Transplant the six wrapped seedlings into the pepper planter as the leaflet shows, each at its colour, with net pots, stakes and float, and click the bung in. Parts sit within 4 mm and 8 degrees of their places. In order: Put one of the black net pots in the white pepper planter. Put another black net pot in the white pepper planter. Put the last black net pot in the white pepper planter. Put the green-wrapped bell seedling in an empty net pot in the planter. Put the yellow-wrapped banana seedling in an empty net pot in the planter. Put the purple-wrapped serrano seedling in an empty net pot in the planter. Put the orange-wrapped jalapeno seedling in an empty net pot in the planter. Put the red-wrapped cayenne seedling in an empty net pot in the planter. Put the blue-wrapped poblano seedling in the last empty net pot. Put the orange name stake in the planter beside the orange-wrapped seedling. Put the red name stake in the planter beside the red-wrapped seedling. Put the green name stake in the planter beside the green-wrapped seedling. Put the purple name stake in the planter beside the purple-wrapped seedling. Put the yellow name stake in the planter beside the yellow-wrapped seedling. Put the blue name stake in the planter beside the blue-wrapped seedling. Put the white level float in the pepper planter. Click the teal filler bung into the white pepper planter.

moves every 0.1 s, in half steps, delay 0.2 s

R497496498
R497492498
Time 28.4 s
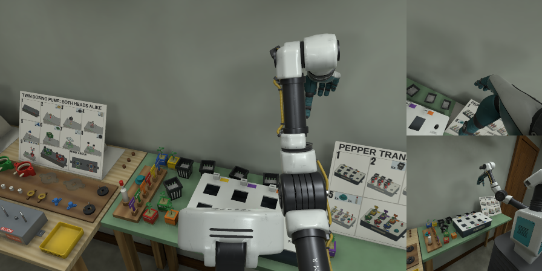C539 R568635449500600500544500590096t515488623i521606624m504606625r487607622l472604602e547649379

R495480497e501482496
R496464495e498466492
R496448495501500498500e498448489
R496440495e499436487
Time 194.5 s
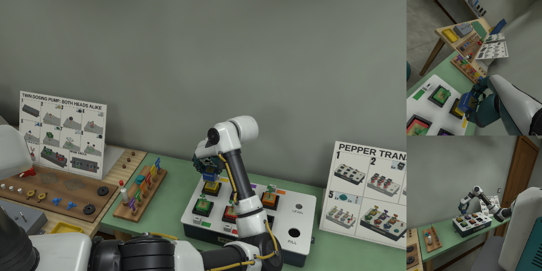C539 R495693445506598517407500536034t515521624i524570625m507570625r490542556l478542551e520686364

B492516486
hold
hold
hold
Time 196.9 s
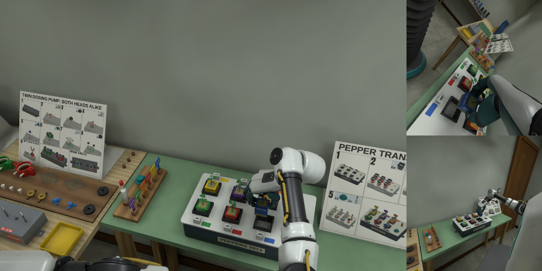C539 R535706420505598517406499534034t514522624i524570625m507570625r490543556l478542551e532664332

Rt501513497
hold
hold
hold
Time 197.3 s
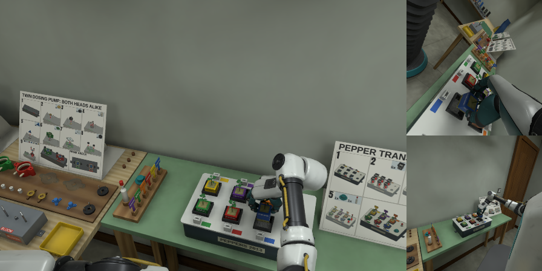C539 R535709420505598517406499534034t514522624i524570625m507570625r490543556l478542551e532666331

hold
hold
hold
R496496499t502512498m499494498
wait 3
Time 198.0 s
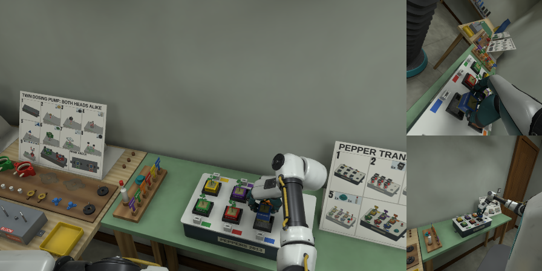C539 R535709420505598517406499534034t515522624i524570626m507570625r490543556l478542551e532666331

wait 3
R499510497499498497500
R501524498
R499538497
R498540499
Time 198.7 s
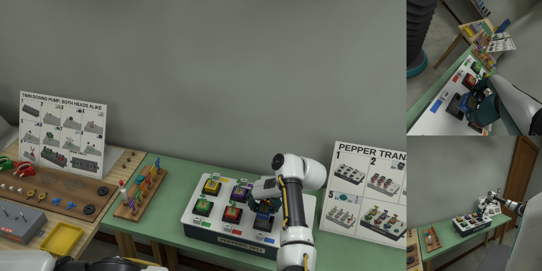C539 R535710420506598517406500533034t515522624i524570626m507570625r490543556l478542551e532666332

R498534499
R497524501
R498514499
R497508498500500500500t501510498i499495499m500496499
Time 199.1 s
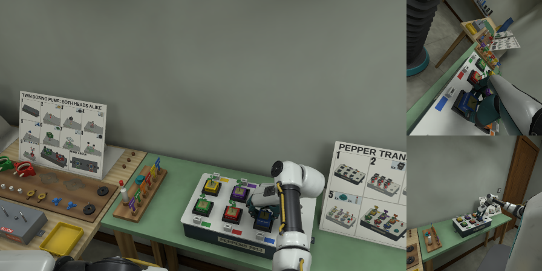C539 R536718420506598516406500533034t515522624i524570626m507570625r490543556l478542551e529671332

R497504498t500503500i500498500m500499500
Rt500499500i500501500m500501500
Rt500497500i500503500m500503500
Rt500495500i500506500m500505500
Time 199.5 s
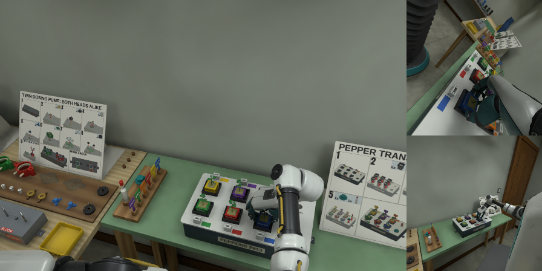C539 R536721420506598516406500533035t515521625i524570626m507571625r490543556l478542551e528672333

Rt500491500i500512500m500509500r500499504l500498504
Rt500494500i500512500r500499503l500499503
Ri500506500r500498507l501498505
Ri500499500r500499504l501499502
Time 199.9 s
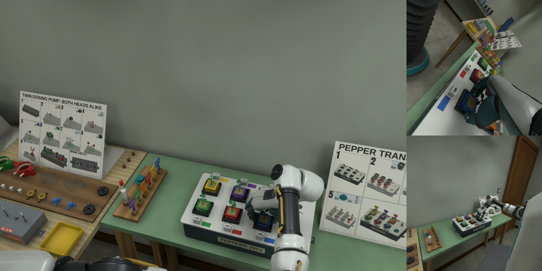C539 R536721420506598516406500533046t515516625i524577626m507576625r490542556l478542551e528672333

Rl500500502
Rr500500502l500500502
Rr500500502
Rr500500502
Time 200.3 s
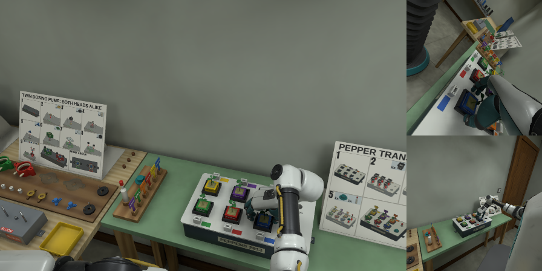C539 R536721420506598516406500533054t515512624i524581626m507581625r490541563l478540557e528672333

Rr500500502l500500502
hold
Rl501500501
R498484499
R498460499l501499501
R496432499t500512500i500488500m500488500
R493408500
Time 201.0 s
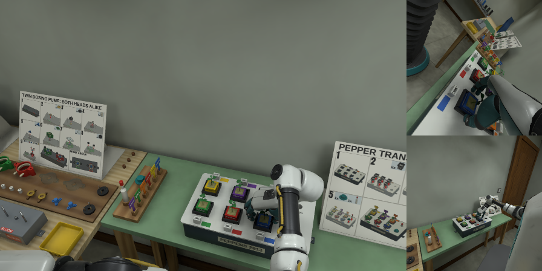C539 R536719420506598516406500533054t515512624i524581626m507581625r490541566l479540559e529671333

R471412512499500502500t500512500i500487500m500488500
R435438529496500502500t500509500
R402472548495500504500t500503500i500495500m500495500
R387490555495500504500t500504500
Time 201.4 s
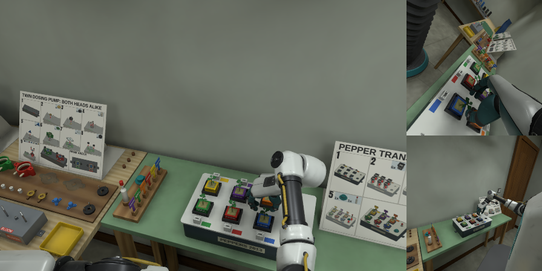C539 R533704421506599516406500533028t515524625i524567626m507568625r490541566l479539560e531667334

R382496556495500504500t501503499i499497499m500497499l500500499
R384496556496500502500t500502500i500500499m499500500l500501500
R383496555496498502500i500501500
R384496553495498504500m500501500
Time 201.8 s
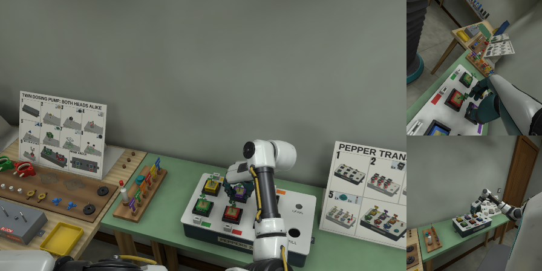C539 R515702430504599513406499533020t515529624i524564626m507564625r490541566l479539560e522678345

R384496553495500504500
R386498554496500502500l500499500
R383498555496500502500
R384500553496500502500
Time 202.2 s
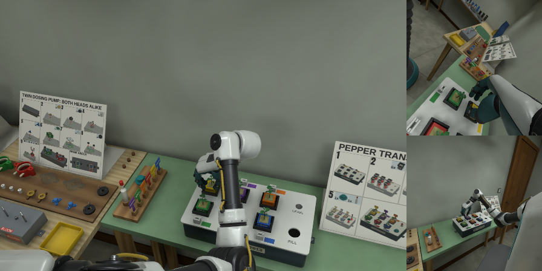C539 R493702440501600510405498532020t515529625i524565626m506564625r490541566l479540560e503688361

R384502553495500504500
R386506554496500502500
R387510552496500502500
R387516552496500502500
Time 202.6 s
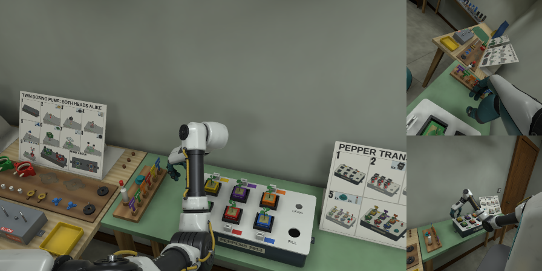C539 R468703452498600506405497532020t515529625i524565626m506565625r490541566l478539560e475690377

R394526548496500502500
R409534541
R431538529499500502500
R457538517
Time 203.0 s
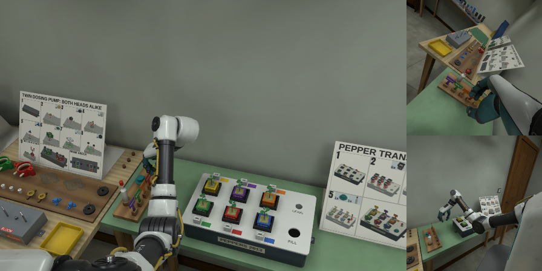C539 R447708462497600502405496532020t515529625i524565626m506565625r490541566l478539560e458685384

R480532508499500502500
R489522502
R494510501
hold
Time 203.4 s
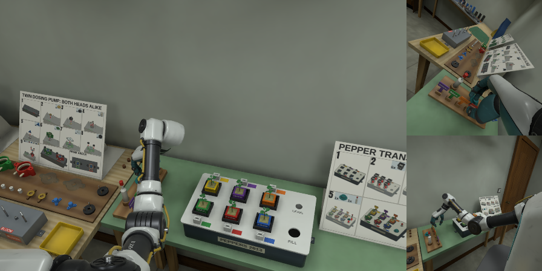C539 R440715466496600501405496532020t515529625i524565626m506565625r490541566l478539560e454684385

hold
hold
R487512501
R478528505
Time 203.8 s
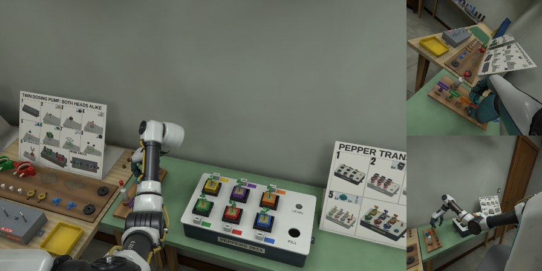C539 R439716466496600501405496532020t515529625i524565626m506565625r490541566l478539560e454684385

R471540507
R477540506501498498500
R486534503
R494528498
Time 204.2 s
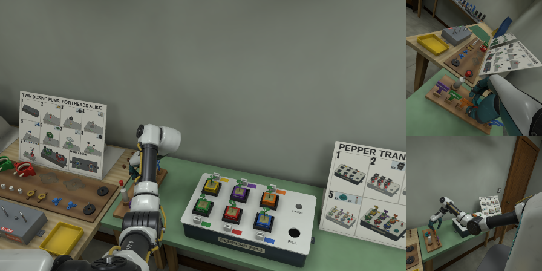C539 R435723468496600501405496532020t515529625i524565626m506565625r490541566l478539560e452683385

R499518497
R499510497
R498502499
hold
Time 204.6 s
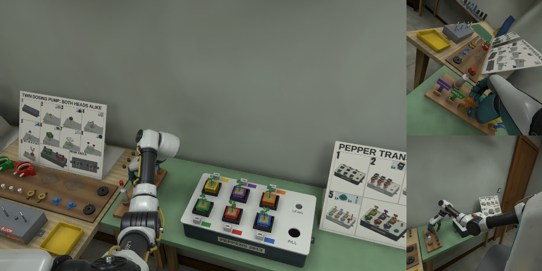C539 R435728468496600501405496531020t515529625i524565626m506565625r490541566l478539560e451684385

hold
Rt500506500i500494500m500496501
hold
Rt500506500i500494500m500495500
Rt500505500i500494500m500494500
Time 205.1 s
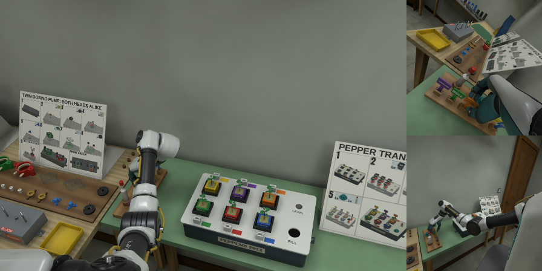C539 R435728468496600501405496531015t515532625i524562626m506563626r490541566l478539560e451684385

Rt500505500i500494500m500494500
Rt500505500i500493500m500494500
Rt500506499m500494499
Rt500505498i499497498m500497498
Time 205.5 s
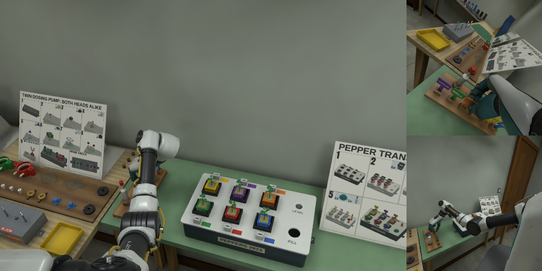C539 R435728468496600501405496531002t515538625i524555626m506556626r490541566l478539560e451684385

Rt501511496i498495497m499496497r500500498l501501498
Rt502515494i498494497m499495497r500500497
Ri498493497m499494497l501501497
Ri498492497r500500497
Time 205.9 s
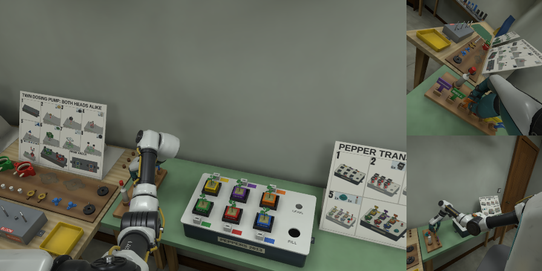C539 R435728468496600501405496531000t515540624i524553625m506554625r490541565l479539559e451684385

R499490497m500493497r500500497l500500498
R499478497l500500498
R498464499r500500497l500500498
R497456498
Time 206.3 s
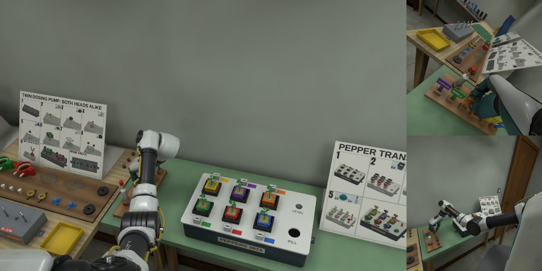C539 R435727468496600501405496531000t515541624i524553626m506554625r490541561l479540556e451684385

R499442497502504501500r500501497l500501498
R505426496500510500500
R523412494500520500500
R546404492500528500500m499494497r500501498l500501498
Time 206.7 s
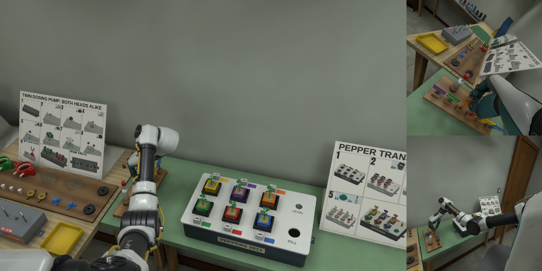C539 R435719468496600502406495533000t515541624i524553625m507554625r490541558l478541553e451683385

R571410490500536500500
R590424487500540500500
R598442485498542499500
R603456486498542499500
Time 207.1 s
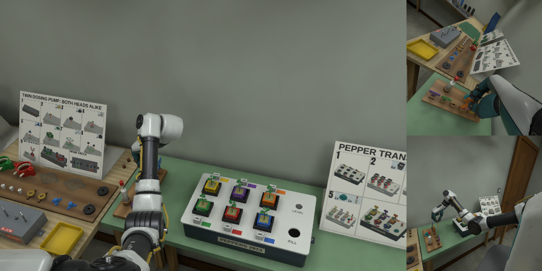C539 R443704467496600503412495548000t515541624i524553625m506554625r490542556l478542551e455684384

R603466486500542500500
R605476485500542500500
R608480485500542500500
R608486485500542500500
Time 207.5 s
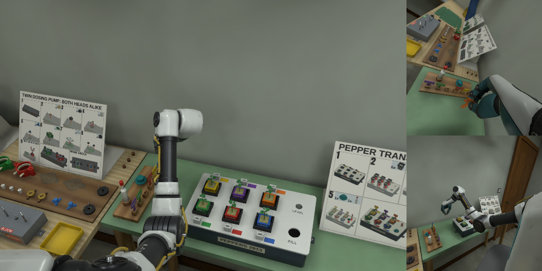C539 R463695465497600503429496570000t515541624i524553625m506554625r490542556l478542551e468686382

R608490485500542500500
R606494484500542500500
R608494485500542500500
R608496485501542498500
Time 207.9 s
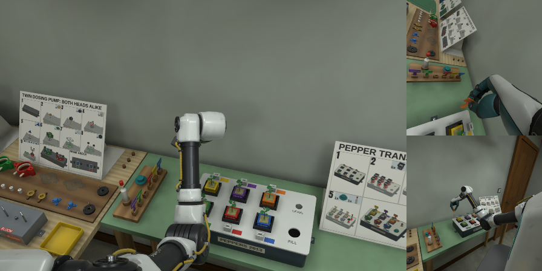C539 R484692463498600504451495587000t515541624i524553625m506554625r490542556l478542551e482688376

R608498485501542498500
R605502485500542500500
R607502487500542500500
R608504485498542499500
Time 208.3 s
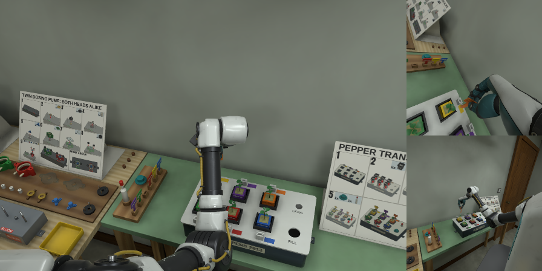C539 R508692460499600505481495598000t515541624i524553625m506554625r490542556l478542551e497686368

R608506485499542497500
R605510485501542498500
R601516485501542498500
R590522487501538498500
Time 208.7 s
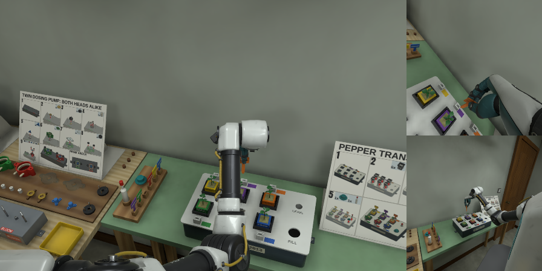C539 R529694457500600504508496600000t515541624i524553625m506554625r490542556l478542551e505683364

R569528490501530498500
R546530492501520498500
R523526494500512500500
R508518496
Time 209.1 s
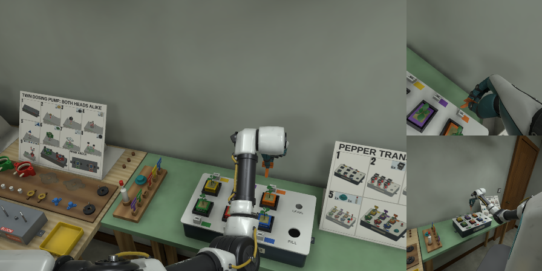C539 R545699456501600504531495595000t515541624i524553625m506554625r490542556l478542551e508682362

R499508497
R497502498501500498500
hold
hold
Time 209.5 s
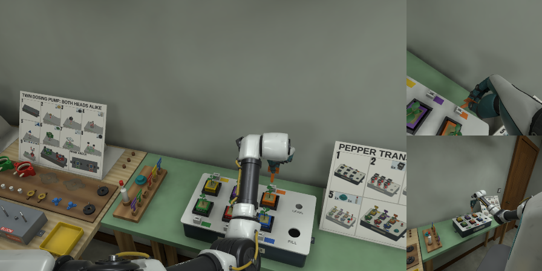C539 R548703455501600504535496594000t515541624i524553625m506554625r490542556l478542551e508683361

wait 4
R497498498
R498502496499500497500
R498506492501498496500
R499506490502498494500
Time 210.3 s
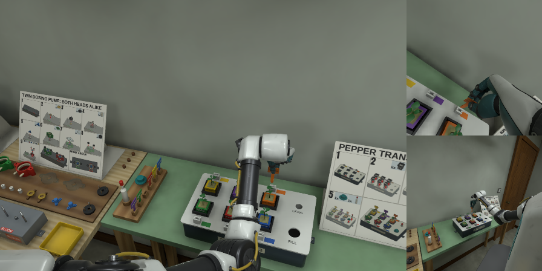C539 R548704455502600504535495594000t515541624i524553625m506554625r490542556l478542551e508683361

R500506493
R499506497
R497510498
R497510498
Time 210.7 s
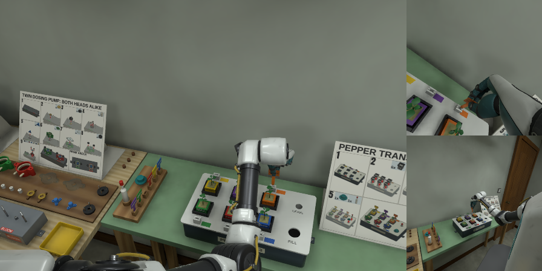C539 R548706454505600505534494594000t515541624i524553625m506554625r490542556l478542551e508685359

R498510496
R499508497
R498510496
R497508498
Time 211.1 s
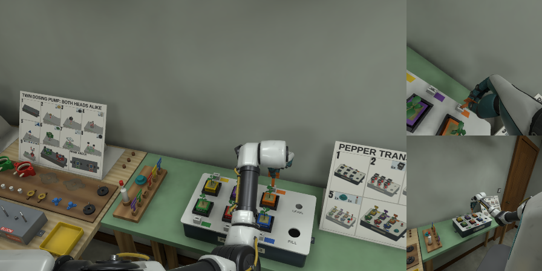C539 R548708454505600505534494594000t515541624i524553625m506554625r490542556l478542551e508685359

R497508498t501513495i498493497r499501500
R498506499t500506498i499497499m500497499r500501500
R498504499t500499500i500501500m500501500r500499500
R497500498t500498500i500503500m500503500r500499500
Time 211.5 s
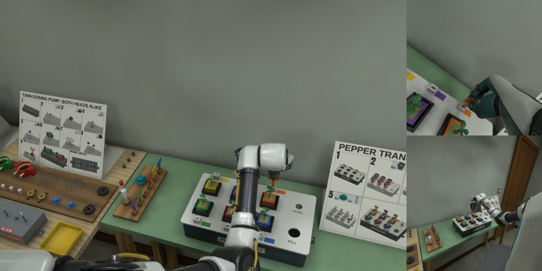C539 R548711454505600505534494594000t515540624i524553625m506554625r490543556l478542551e507686358

Rt500496500i500504500m500504500
Rt500492500i501511501m500508500r500499502l500499502
Ri500507500m500506500r500499503l501498503
Rt500496500r500499507l501498505
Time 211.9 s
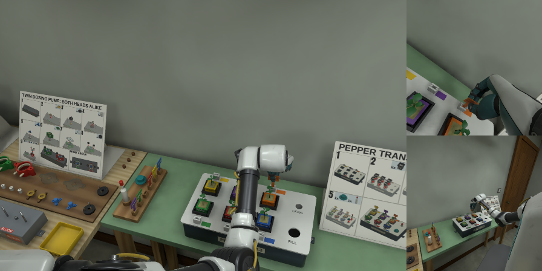C539 R548711454505600505534494594005t515537624i524556626m506557625r490541556l478542551e507686358

hold
R498490499
R497470498500498500500r500500502l500500502
R488448500500494500500r500500502
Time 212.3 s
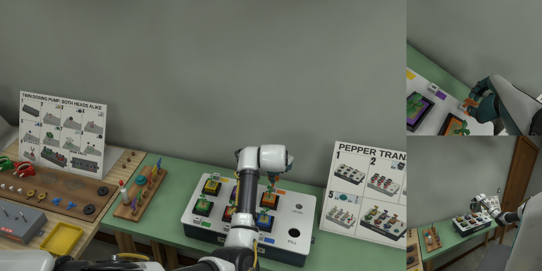C539 R548711454505600505534494594016t515532624i524562625m506562625r490540563l479539556e507686358

R463436505501484498500r500500502l500500502
R436438510501472496500r500500502l500500502
R411452516502464494500
R399466520502460494500
